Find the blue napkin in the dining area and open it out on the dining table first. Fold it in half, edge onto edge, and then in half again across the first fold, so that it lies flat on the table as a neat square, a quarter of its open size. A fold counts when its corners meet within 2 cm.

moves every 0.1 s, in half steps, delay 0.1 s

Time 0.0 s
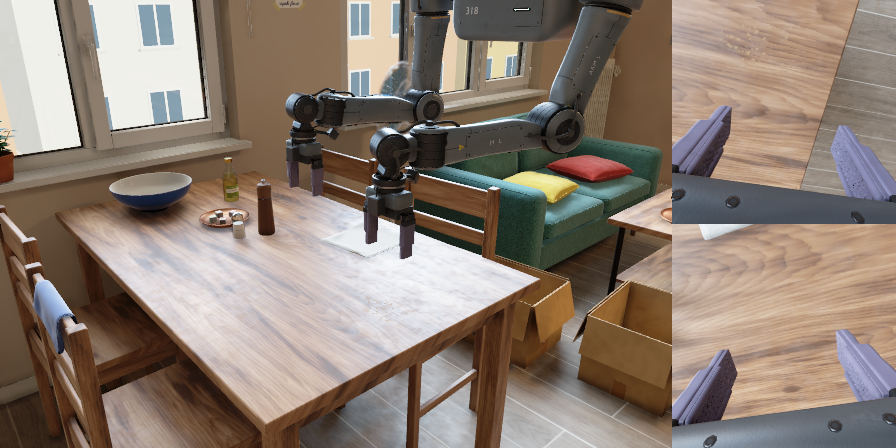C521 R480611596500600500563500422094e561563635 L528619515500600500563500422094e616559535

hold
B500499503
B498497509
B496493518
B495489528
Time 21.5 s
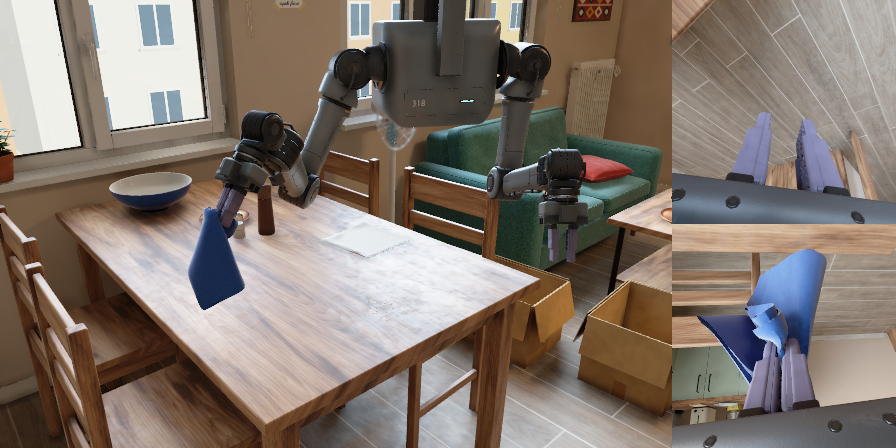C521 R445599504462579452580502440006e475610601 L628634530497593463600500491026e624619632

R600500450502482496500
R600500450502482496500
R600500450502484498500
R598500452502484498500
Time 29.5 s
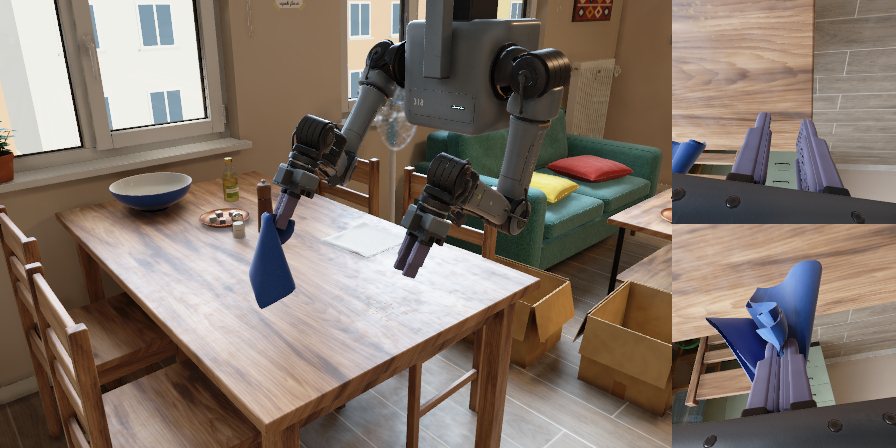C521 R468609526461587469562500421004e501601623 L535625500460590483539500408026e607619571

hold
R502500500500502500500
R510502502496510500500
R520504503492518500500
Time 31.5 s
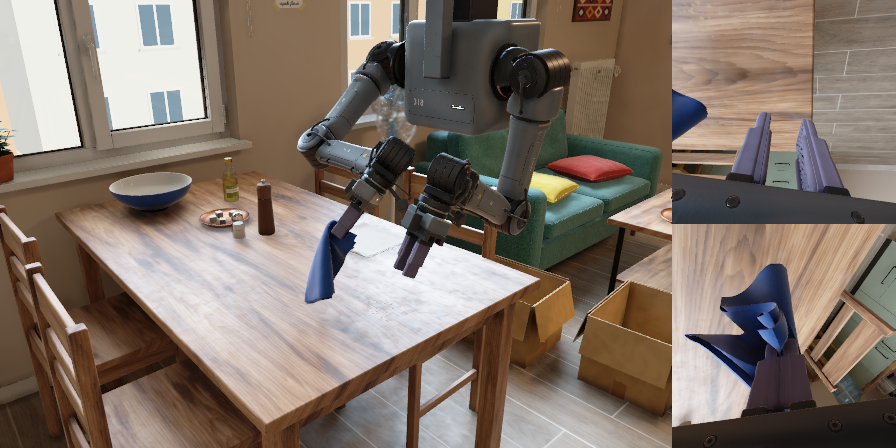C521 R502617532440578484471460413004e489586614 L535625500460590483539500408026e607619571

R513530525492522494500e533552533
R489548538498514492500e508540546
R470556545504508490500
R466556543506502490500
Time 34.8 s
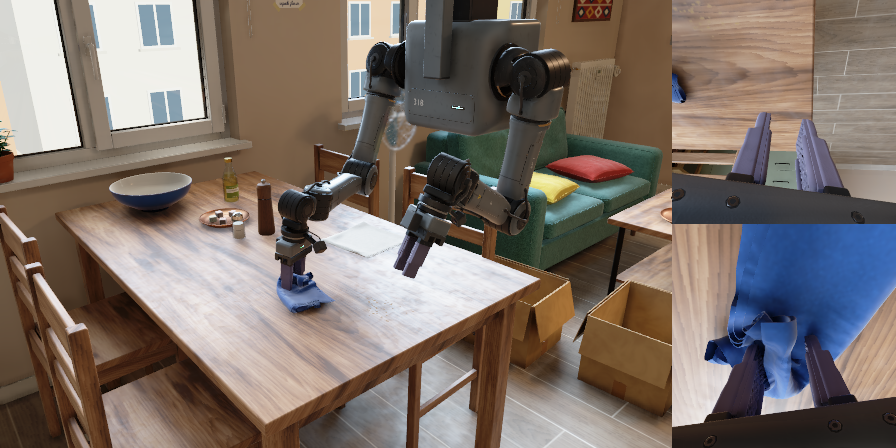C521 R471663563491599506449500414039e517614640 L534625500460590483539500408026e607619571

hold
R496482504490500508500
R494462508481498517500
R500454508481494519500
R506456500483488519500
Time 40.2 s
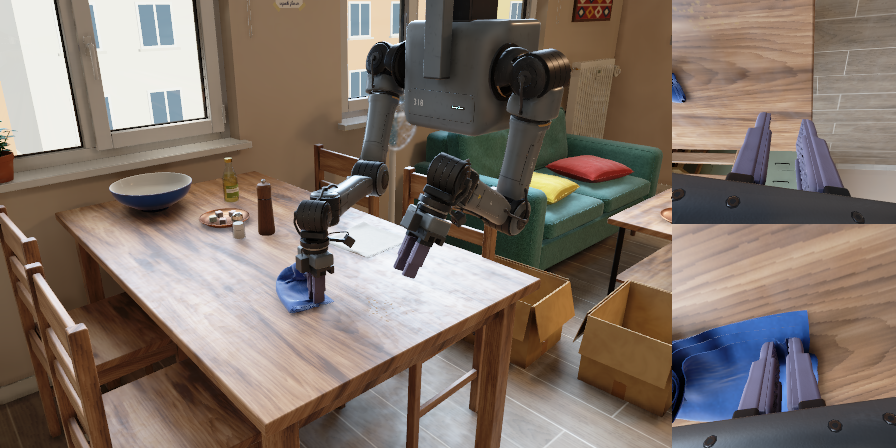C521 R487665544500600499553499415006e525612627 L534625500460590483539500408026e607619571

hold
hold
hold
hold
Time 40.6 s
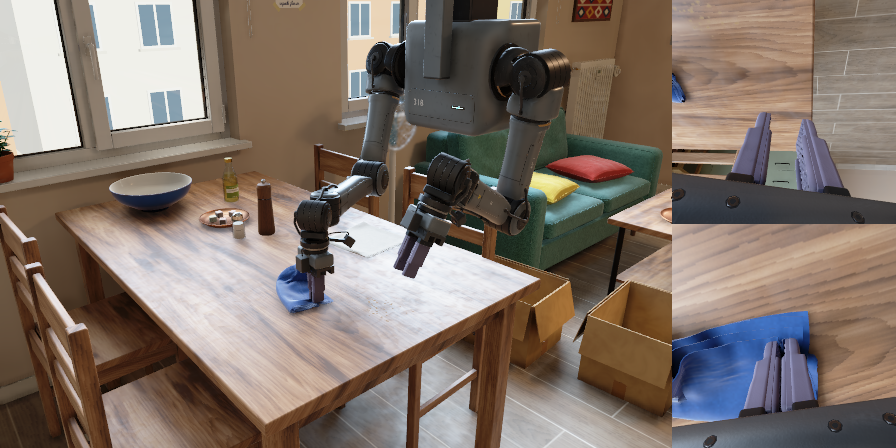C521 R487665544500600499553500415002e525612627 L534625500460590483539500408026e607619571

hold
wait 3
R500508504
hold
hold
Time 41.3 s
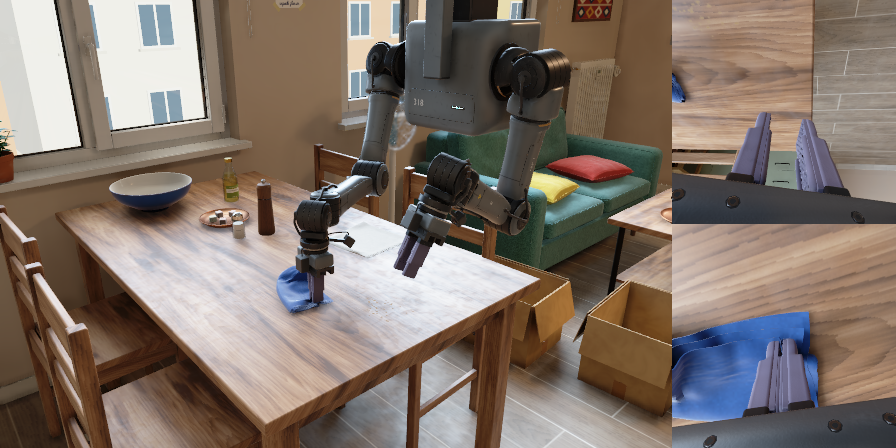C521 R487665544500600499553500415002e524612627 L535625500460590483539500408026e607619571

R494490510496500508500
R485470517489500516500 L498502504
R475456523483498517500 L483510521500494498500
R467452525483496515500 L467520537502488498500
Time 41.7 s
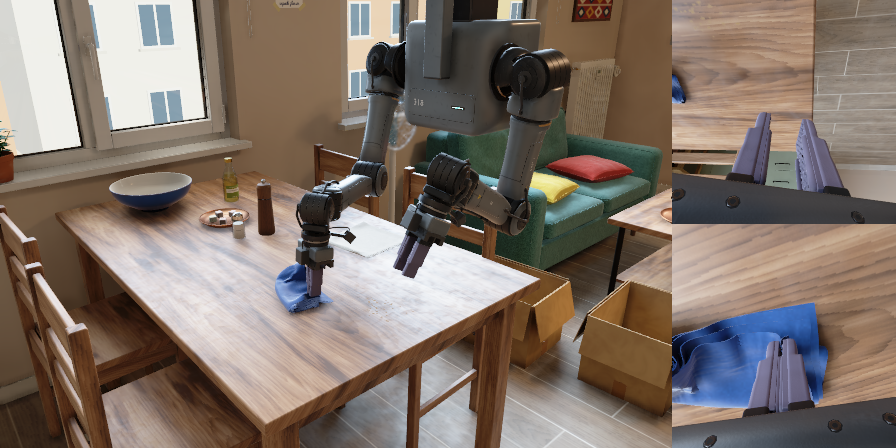C521 R485660547492600494553499415002e524613632 L534626501460590482540500408026e607619571

R461458527486496509500 L456528552502482498500
R459466528488494506500e507508530 L445534564502478498500
R459472528488492504500e513506525 L443538568504478496500
R459472528488492504500 L441540570504482496500
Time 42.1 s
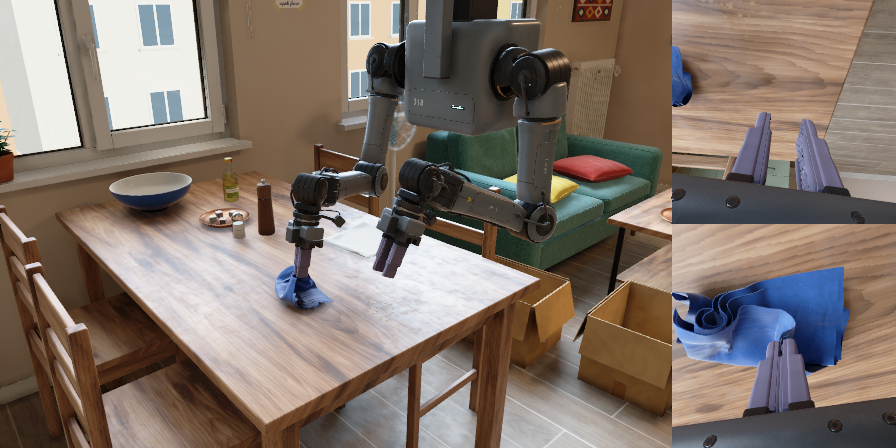C521 R477651553487597482557493418002e525616640 L523632513465591478553500415026e618620558

R459474528490494504500 L439538570502490494500
R461478527492494502500 L437536570502498492500
R463484525492492502500 L435532570502510490500
R465488525494492500500 L435530572502520488500
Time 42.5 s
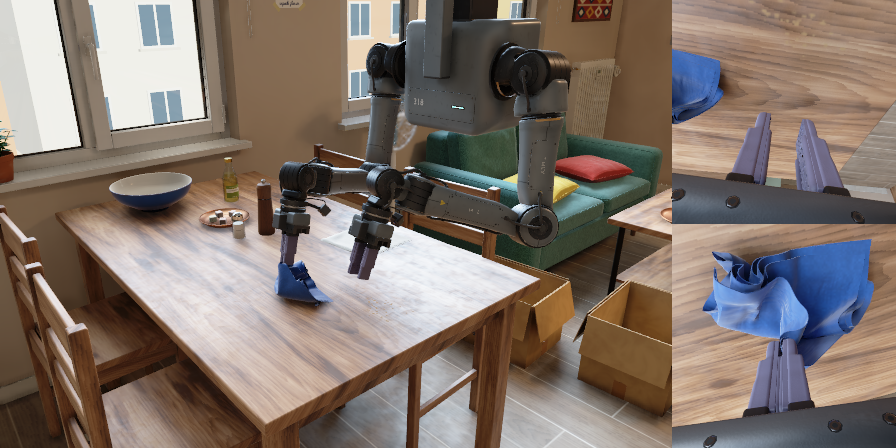C521 R468646559486596474562488422002e529617642 L510641528472593478557497418026e613617543

R467490525496494500500 L437530570503526486500
R469492521496496500500 L442528562501526486500
R475494517496496500500 L454520548500520490500
R484496511 L469514533500514492500
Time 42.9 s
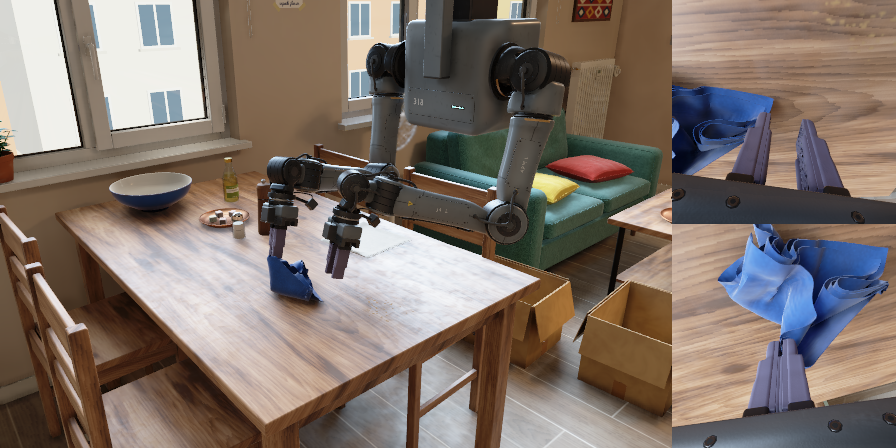C521 R460644564488594470565485426002e533616638 L497647543478596483541493409026e598616547

R494500506 L485508517
R498500502500500500500
hold
L502500500
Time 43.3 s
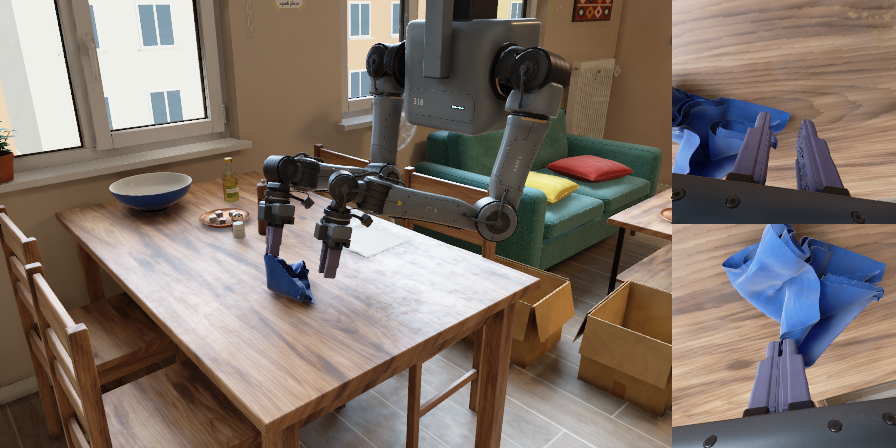C521 R459644565488594469566484426002e533616637 L494649546480597484537492407026e593615549

hold
hold
hold
hold
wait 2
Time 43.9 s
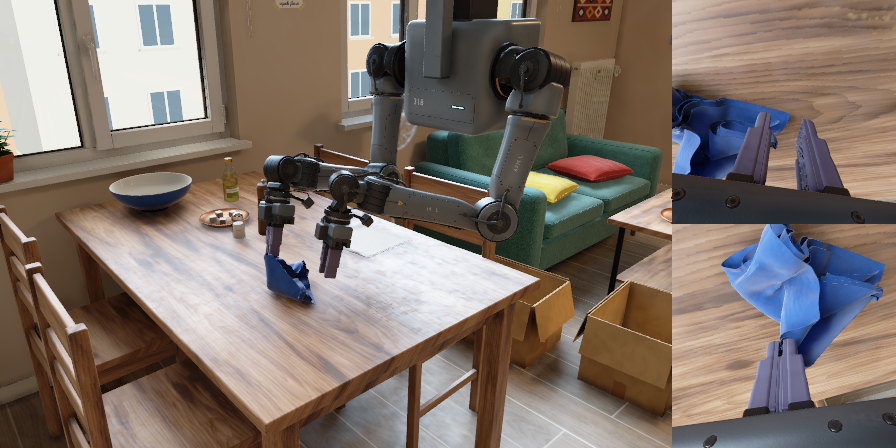C521 R459644565488594469566484426002e533616637 L494649546480597484537492407026e593615549

R487500483 L498508502500504506534
R471500469502500498500 L498516504502508512500
R462498458504500496500 L498518504499508514500
R460500456504500496500 L496520504499508516500
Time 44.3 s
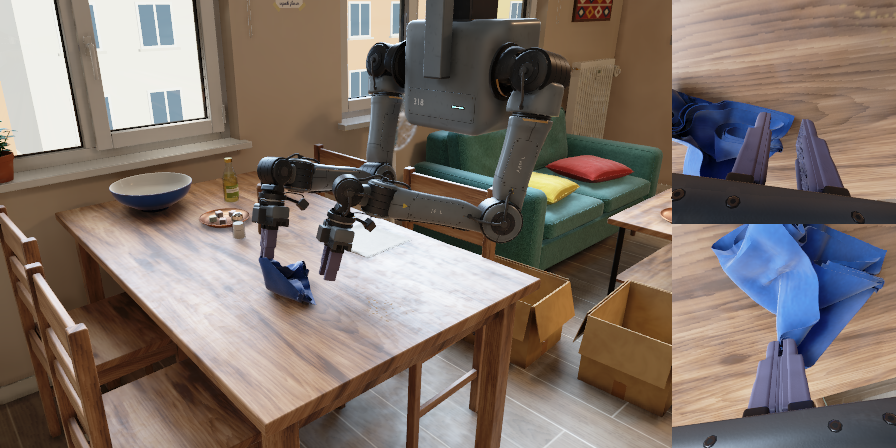C521 R455644560489595470566484426002e529615634 L494651546474595485534495406026e596616551

R460500454506500496500 L496522504499510516500
R462500454 L498522506499510516500
R460498454504500498500 L498520506499508518500
R462498456504500498500 L498520506499508516500
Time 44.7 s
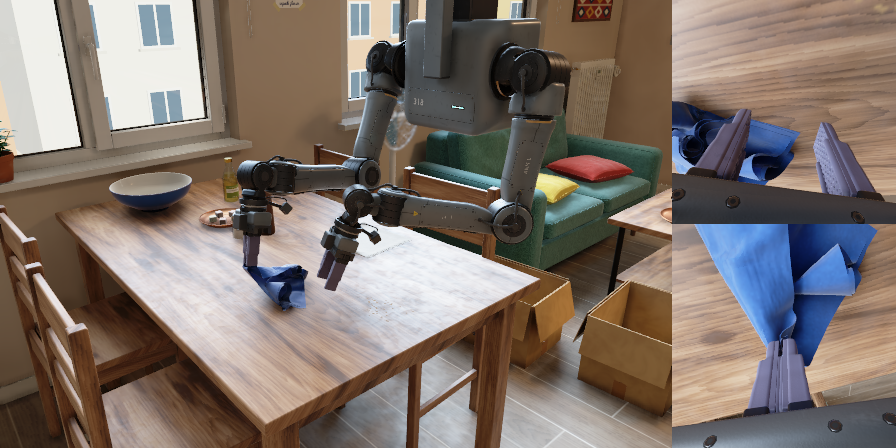C521 R446644550492596474565486425002e517609626 L493655547461591487528498404060e603618553

R465498461504500498500 L498518504499508514500
R471500469504502498500 L498514504500506512500
R485500481 L500508504500504508500
hold
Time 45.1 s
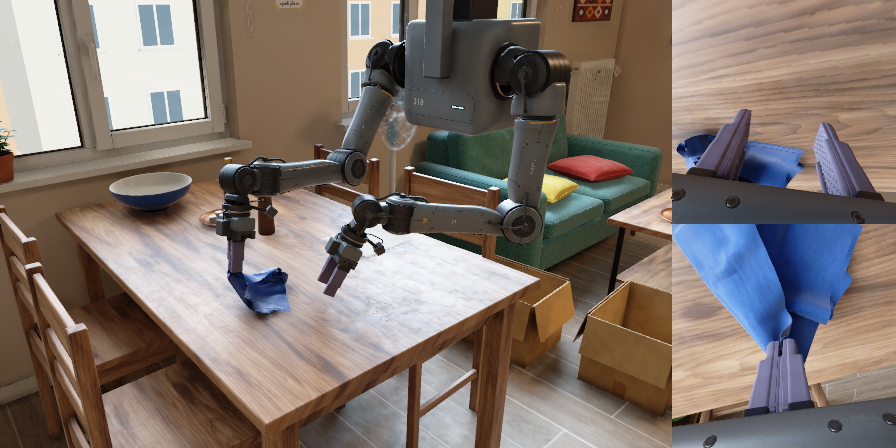C521 R439644542493597477564487424002e507601618 L492659548452587488523500403060e609619555

hold
hold
hold
hold
R498500502500492502500 L480500491502502492466
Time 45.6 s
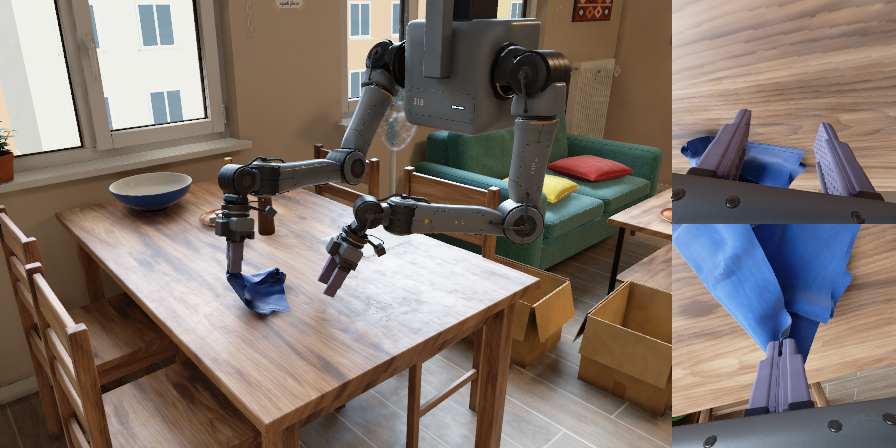C521 R439644542493597477564487424002e507601618 L493659549451586489522500403060e610619555

R498498502500484504500 L459500482505502482500
R494496502502478504500 L439496476505504476500
R496496502502474506500 L431496471505504472500
R498498502502474506500 L429496469505504470500
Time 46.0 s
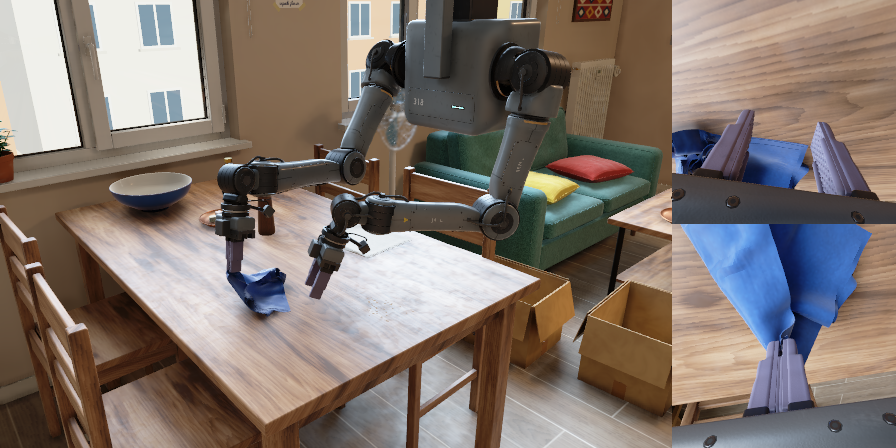C521 R438643542493597477574490433002e507600618 L483659544464593492520500402048e596617558

R498498504502476506500 L431498471505504470500
R498498502500482504500 L439506478505504470500
R498500502500488502500 L449514484505502470500
R500500502500494502500 L466520491505500478500
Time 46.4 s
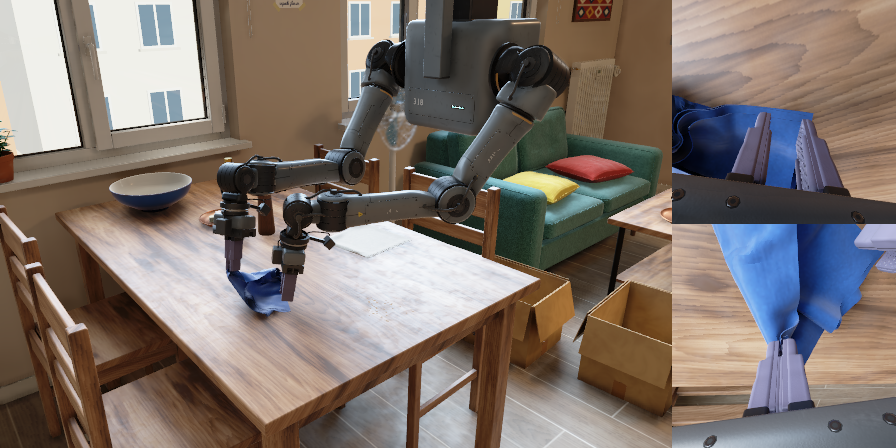C521 R438643543493597476584493446002e506601619 L468660539486599497517500402026e568605555

L482524497503500486500
L496528500
L500522498
L500512500
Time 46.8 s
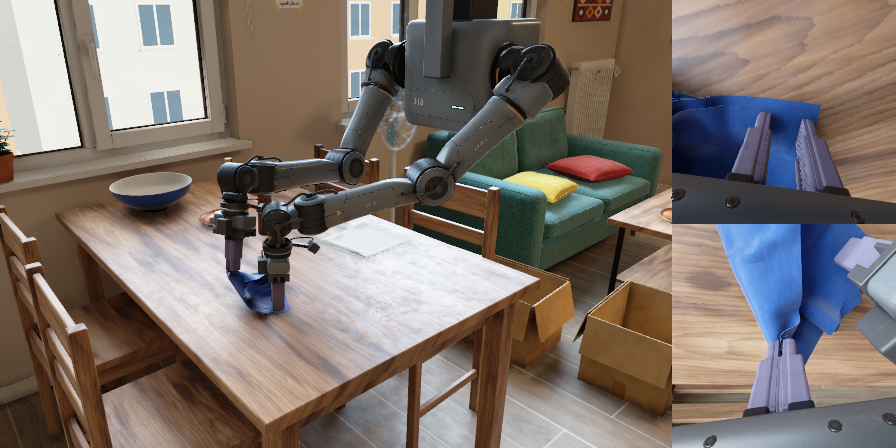C521 R438643543493597476585494447002e506601619 L464665538495600499517500401026e555593553

L502508500
hold
R500500500
hold
L504508500500500500490
L504508500500500500490
L504508500500500498490
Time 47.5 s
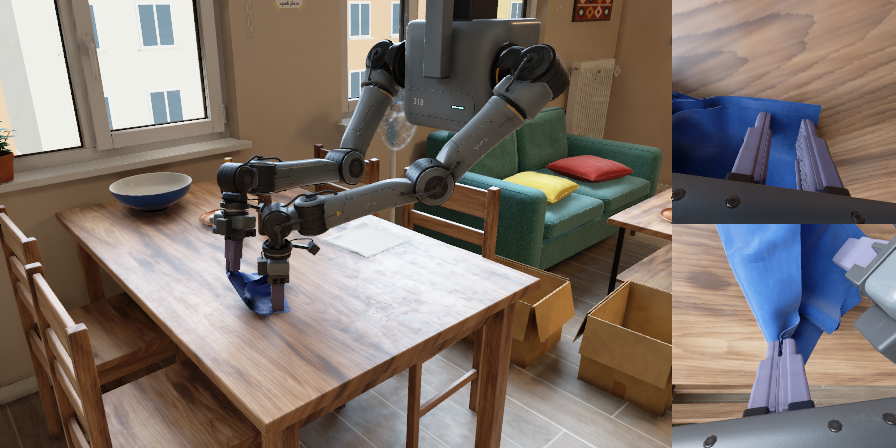C521 R438643543493597476585494447002e506601619 L464665538494600499517500401026e555593553

hold
hold
L504508500498498500492
L504508500498498500492
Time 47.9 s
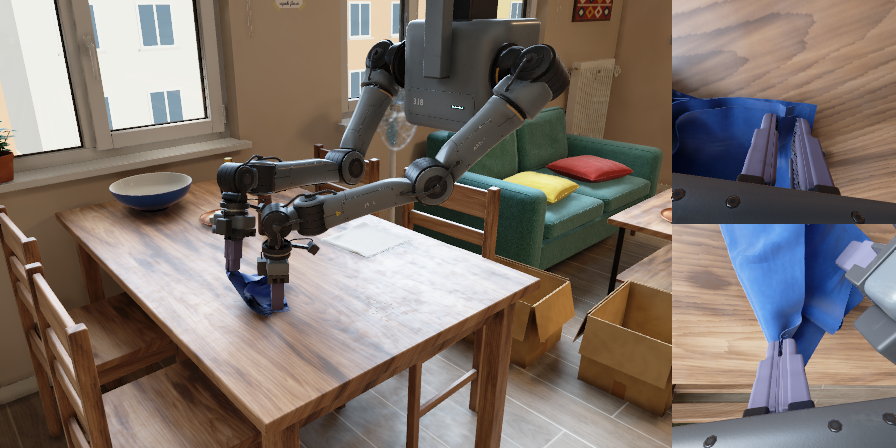C521 R438643543493597476585494447002e506601619 L464665538495600500517501401017e554593553

L504508500500500500495
hold
hold
hold
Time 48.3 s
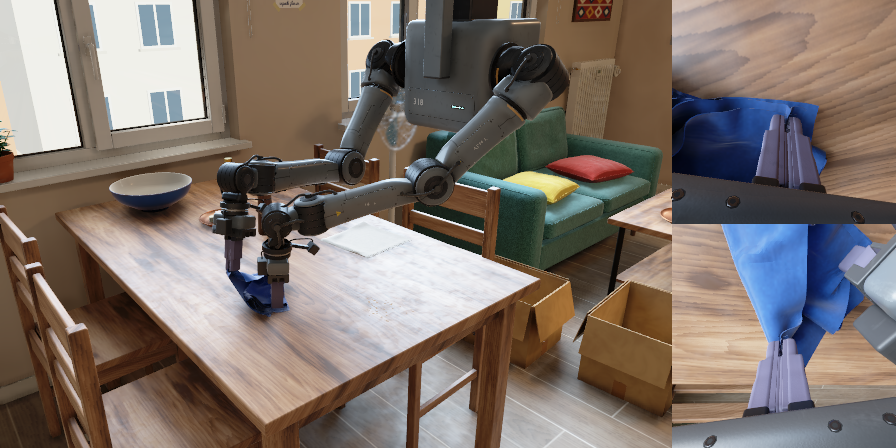C521 R438643543493597476585494447002e506601619 L464665538494600499517500401003e555593553

hold
hold
L504506500500500498522
hold
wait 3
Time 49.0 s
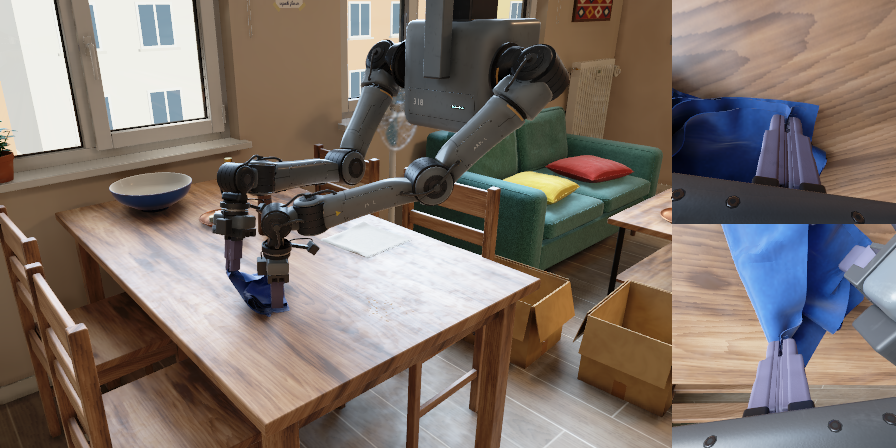C521 R438643543493597476585494447002e506601619 L464665538495600499517500401008e554592553

L504504500
hold
hold
L502498506498500506500
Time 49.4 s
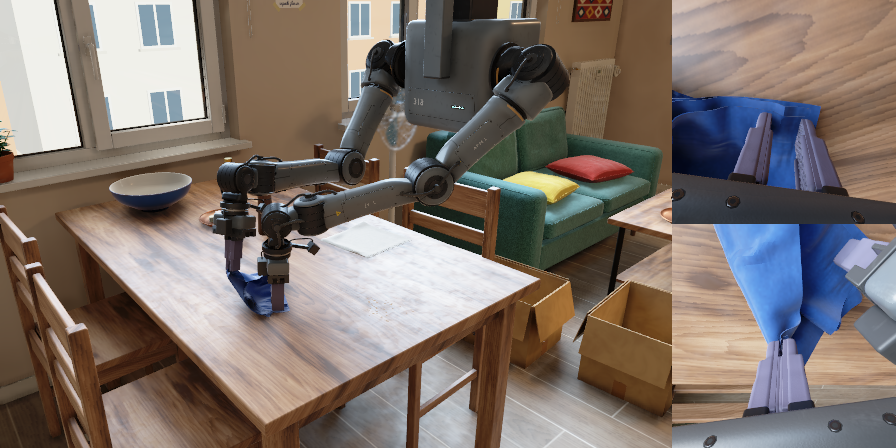C521 R438643543493597476585494447002e506601619 L464665538495600499517500401025e554593553

L504490510498500510500
L504484510500500510500
L502484506498500510500
L500490504
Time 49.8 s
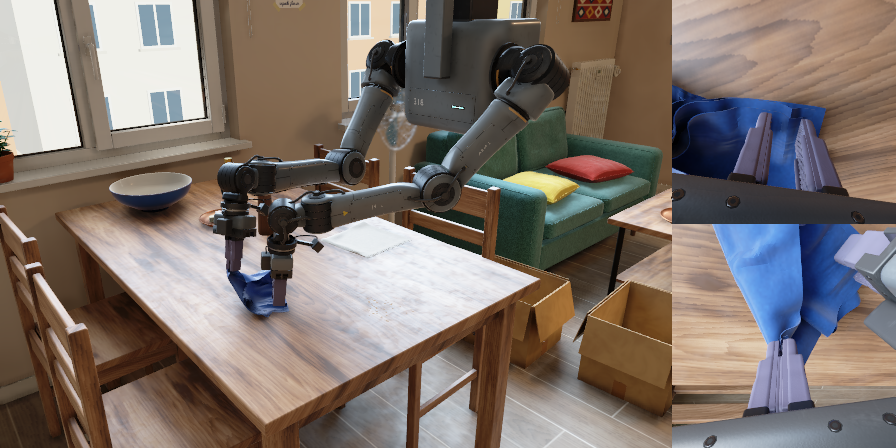C521 R438643543493597476585494447002e506601619 L464662540488599498517500401025e559597554

L502498504500500502500
hold
L500500498
hold
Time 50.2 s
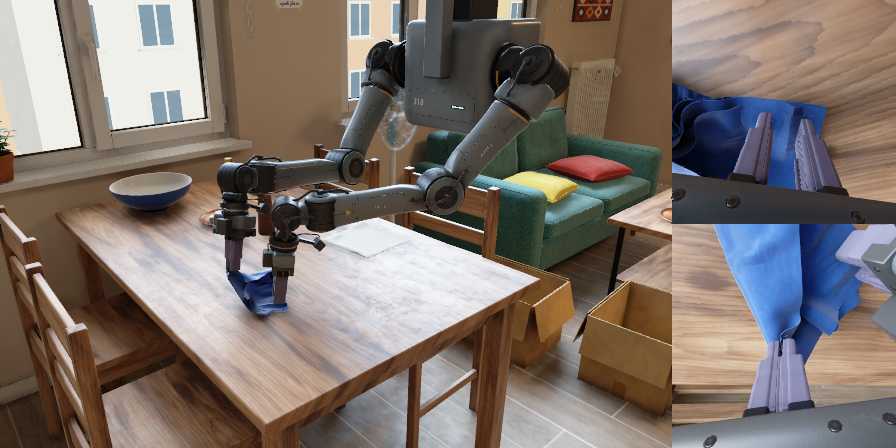C521 R438643543493597476585494447002e506601619 L464661540486599498517500401025e561599555

hold
L494506506500500498497
L492514510500500496500e482486493
L494516508e486488491
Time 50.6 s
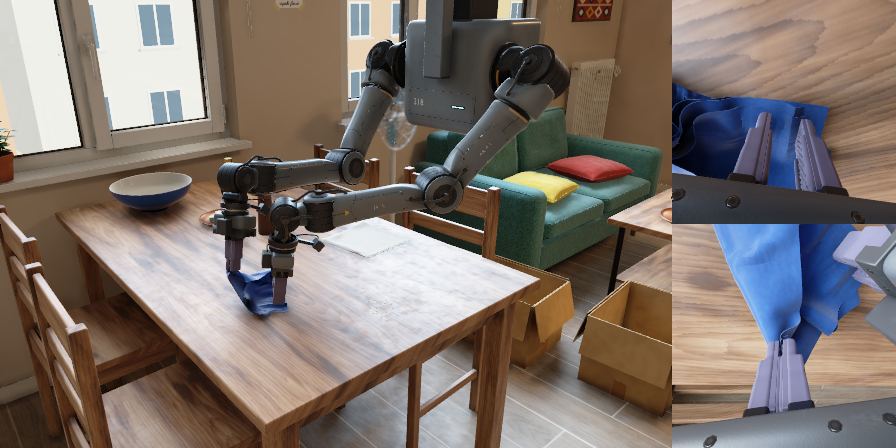C521 R438643543493597476585494447002e506601619 L464662541487599498517500401025e560599555

L498516502e494494494
L500510502e498496498
hold
hold
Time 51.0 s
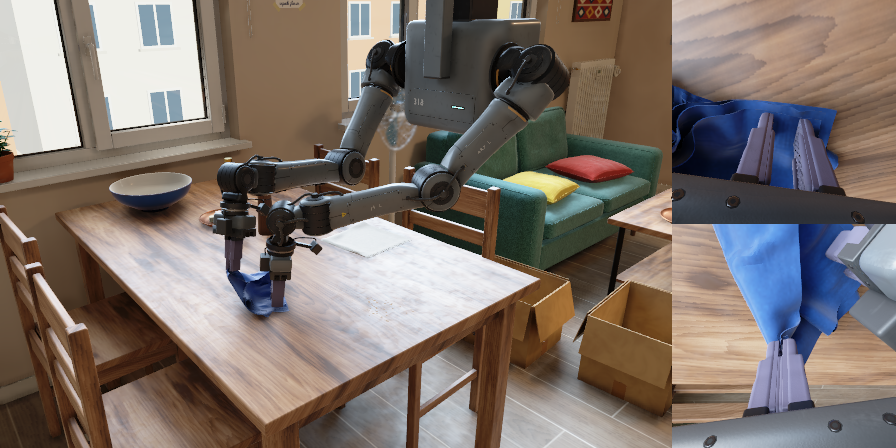C521 R438643543493597476585494447002e506601619 L463665541488599498517500401022e558597553

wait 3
L502504502500500500490
L502504502500500500490
L502504500500500500490
hold
L502504500500500500494
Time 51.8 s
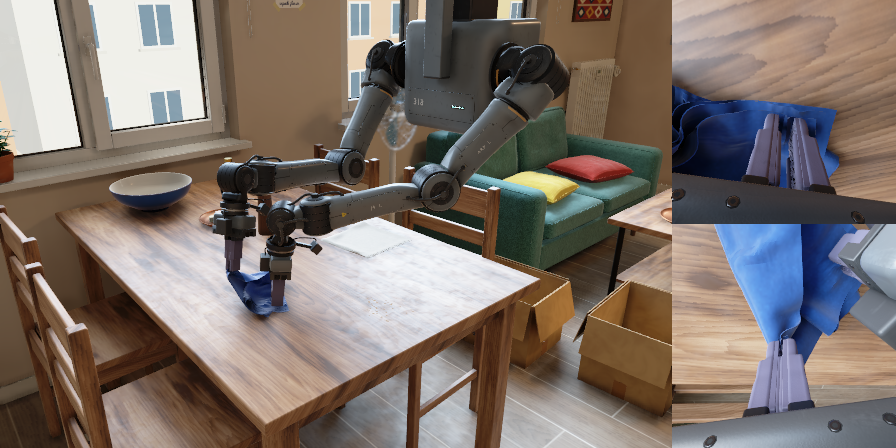C521 R438643543493597476585494447002e506601619 L463665541488599498517500401012e559597553

L502504500500500500494
hold
L502504502500500500495
hold
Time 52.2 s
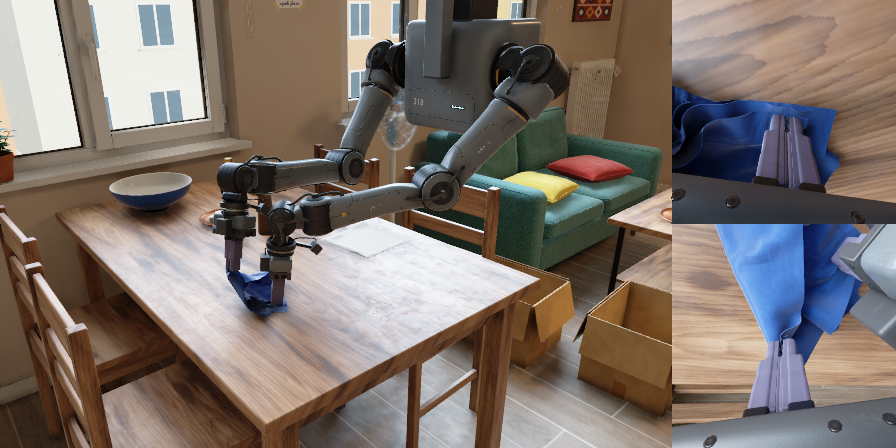C521 R438643543493597476585494447002e506601619 L463665541488599498517500401002e559597553

hold
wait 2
R498488502498504502500 L503484486500494504500
R496476502496508506500 L503460470498488508500
R494464504496510508500 L504438454496484512500
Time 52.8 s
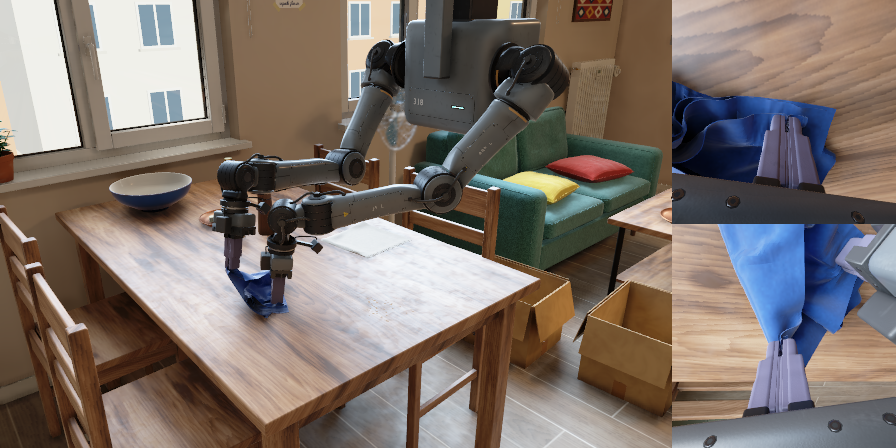C521 R437641543491596475584494445002e506601619 L463662539486599497520500402002e560598553

R490454504494514510500 L504424442493480516500
R488450504492516512500 L504416438491476516500
R488450506494516512500 L506416438491476516500
R488450506494516510500 L506414438493478518500
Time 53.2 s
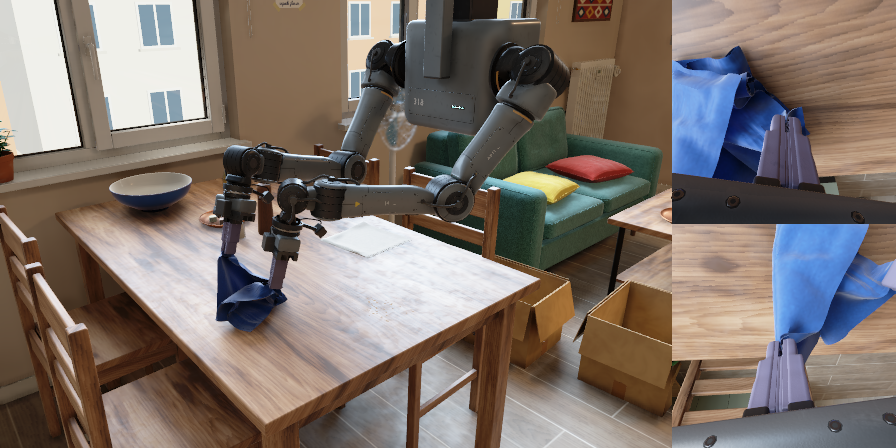C521 R436631544480594472578497437002e507603622 L464645527476596489536498407002e566602549

R488448506492514510500 L504414436493478518500
R488448504492514512500 L504412436491476516500
R488446504492516512500 L504412438491478518500
R486442501491514514500 L504412438491482518500
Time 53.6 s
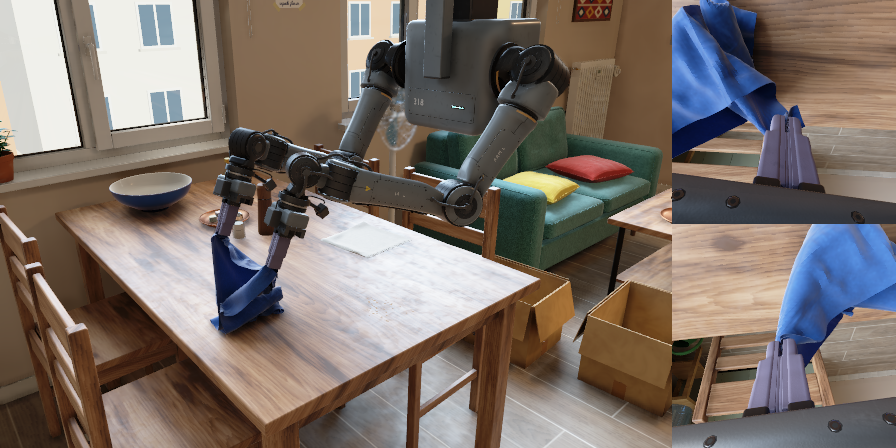C521 R433619545469590470570500428002e505604625 L466625513466591478551499414002e569602543

R486436497489510514500 L506412438489484518500
R482430491487508516500 L506412438489486520500
R482424487487506518500 L506412440487490520500
R481418485487506518500 L504408442485494519500
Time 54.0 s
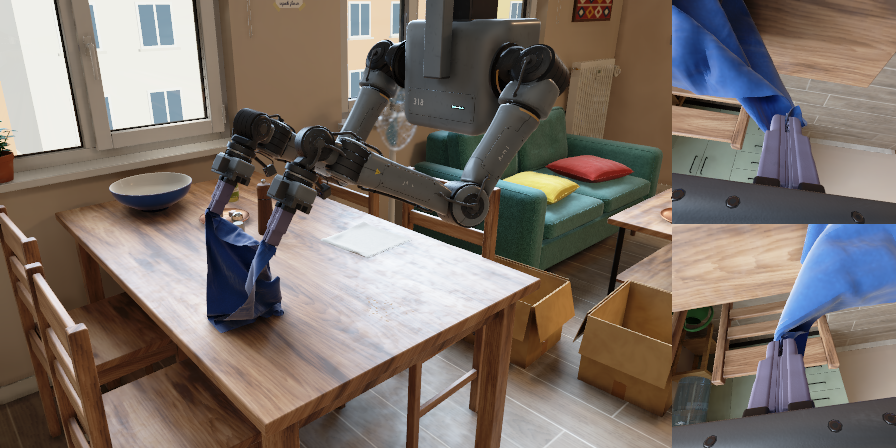C521 R430604544457583465564501423002e501603627 L467606499456584467561501421002e570601536

R481412479485502519500 L504408444485496519500
R479408477483500519500 L504406442485498521500
R481408477483500519500 L506408444483500521500
R481408477483500521500 L506408446483500519500
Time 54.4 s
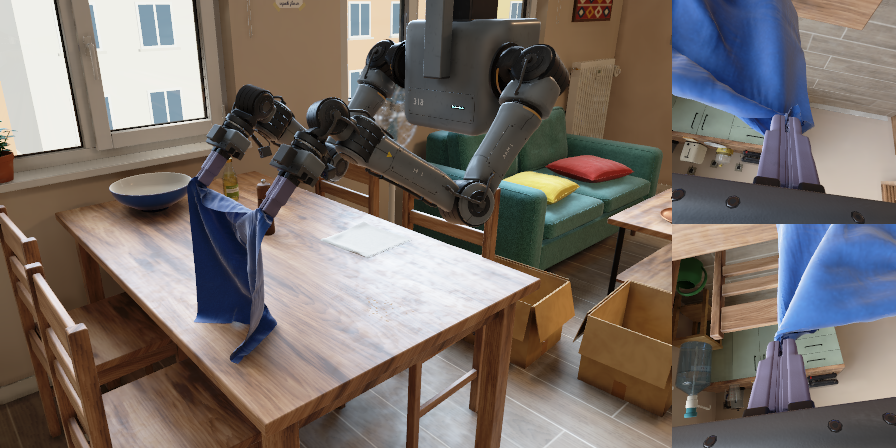C521 R425585540445571456563501422002e495599627 L468585487445571457562501422002e571598529

R481416479485500519500 L506414448485500519500
R485432483489500516500 L506432458489500516500
R490452490492500512500 L503452472492500510500
R496476496 L501476486496498506500
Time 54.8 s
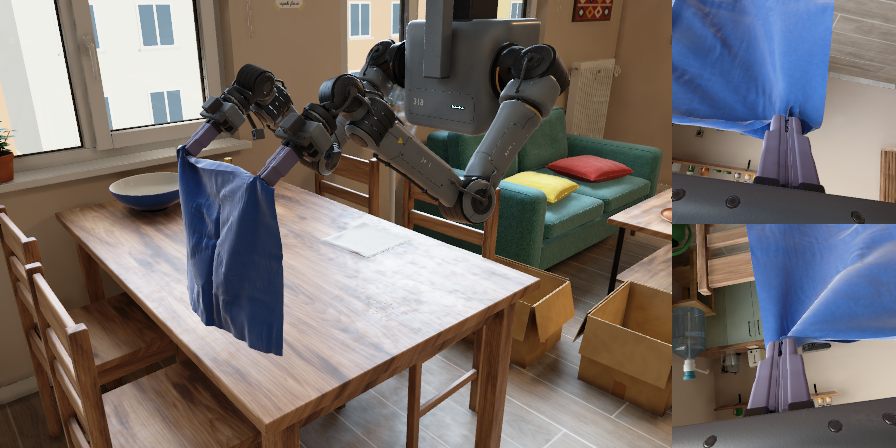C521 R422568535436559450563501422002e489593625 L470568477436559451562501421002e570595525

hold
R500500500
hold
hold
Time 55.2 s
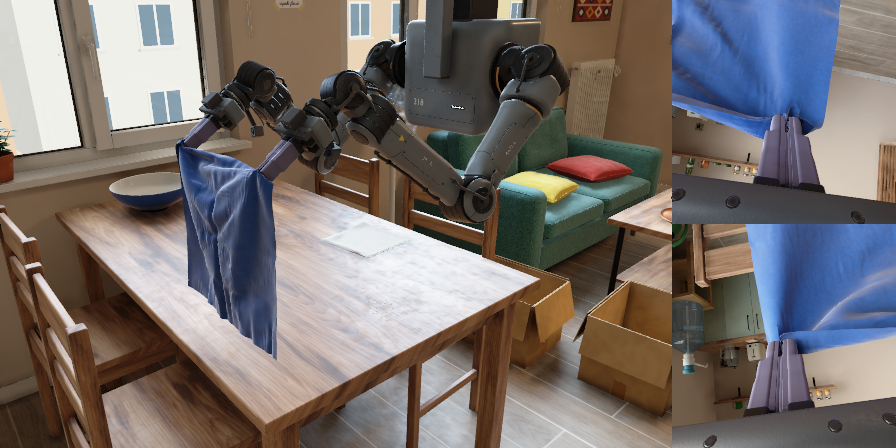C521 R421566535436557449563501422002e488592625 L470566475436558450563501422002e570594523

hold
hold
hold
hold
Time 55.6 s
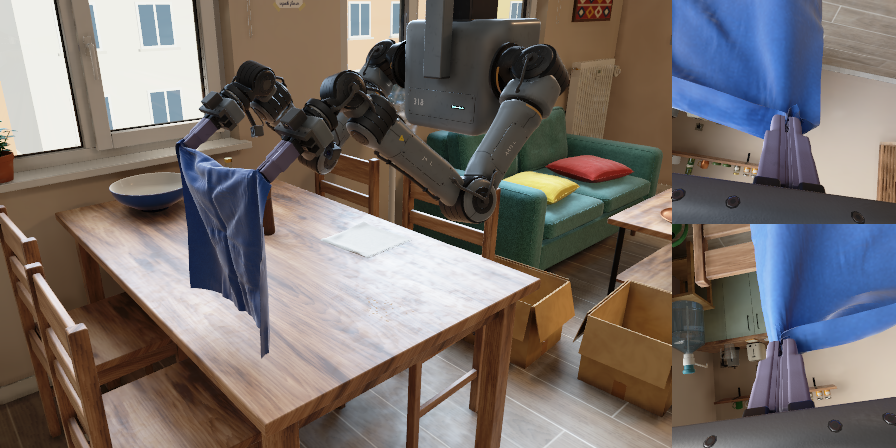C521 R421566535436557449563501422002e488592625 L470566475436558450563501422002e570594523

hold
hold
R500504500 L502504500
R504524504502500498500 L506524504502500498500
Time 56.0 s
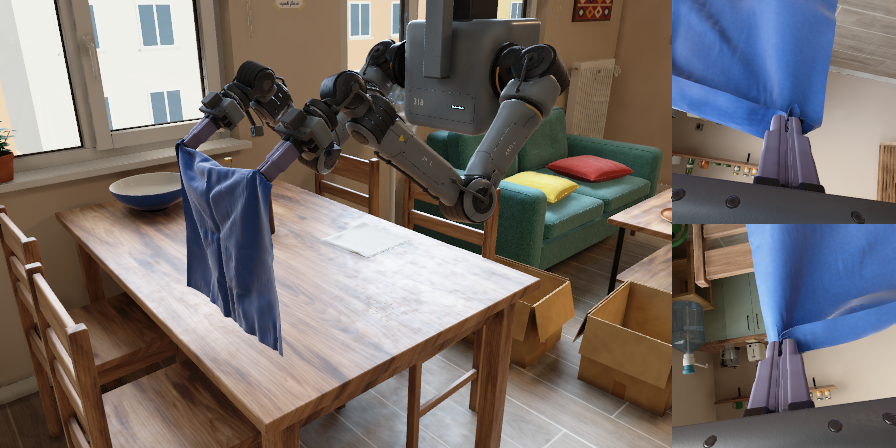C521 R421566535436557449563501422002e488592625 L470566475436558450563502422002e570594523

R512548508504500494500 L510548508504500494500
R521572517506500492500 L519572517506500492500
R529582525506500490500 L531582525506500490500
R546574540508500490500 L548574540506500490500
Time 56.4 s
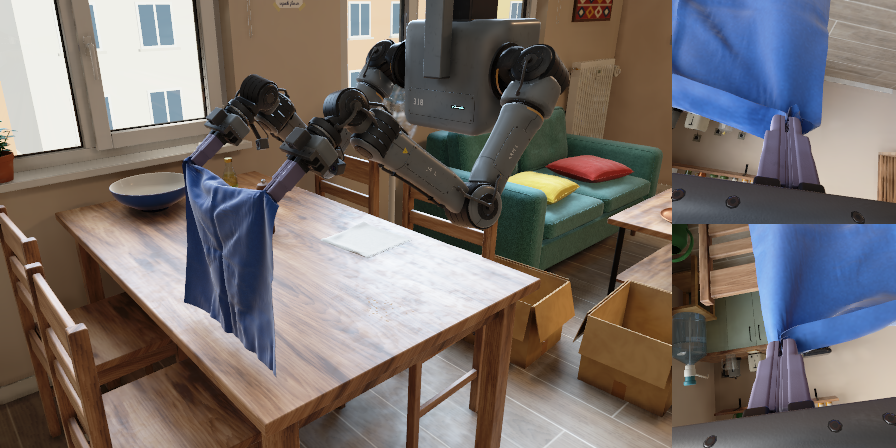C521 R424578538438562451563501422002e491597628 L473578478438562452563502422002e574598526

R564558551508500490500 L564558551508500488500
R572552557508502488500 L572550557508500488500
R572550559508502488500 L572550559508500490500
R570556555508500490500 L570556555508500490500
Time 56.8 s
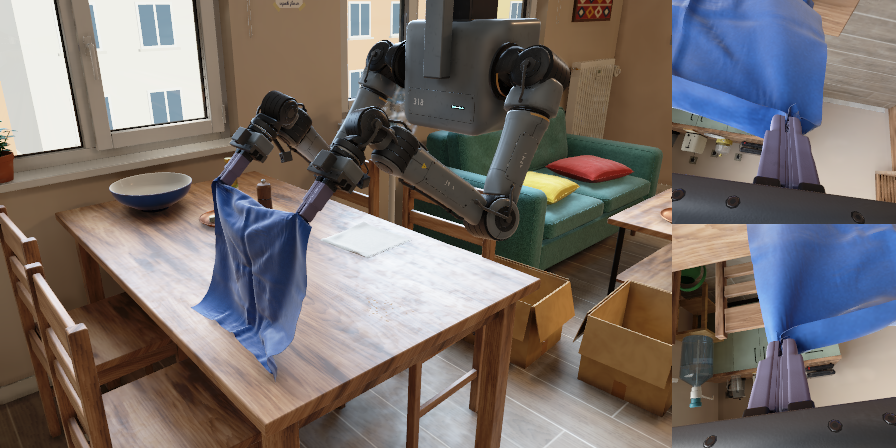C521 R439591549443569455562501422002e498606639 L487591490443569456562501422002e586607531

R566564553510500488500 L566564553508500488500
R564568553510500488500 L564566553508500488500
R562568550508500490500 L562566550508498488500
R564568551508500490500 L564568551508498488500
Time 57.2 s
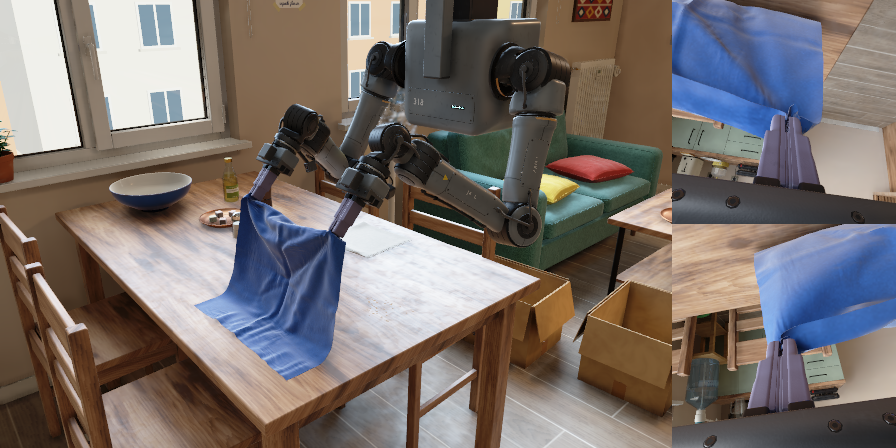C521 R453605561449576460563501422002e506612652 L502605501449576460562501422002e601614537

R564566551508500488500 L564568551508500488500e571516533
R564568551508500488500 L562568550508500490500e571512535
R562568550508500488500 L562566550508500490500e573504523
R560564548508500488500 L560564548508500488500e571498517
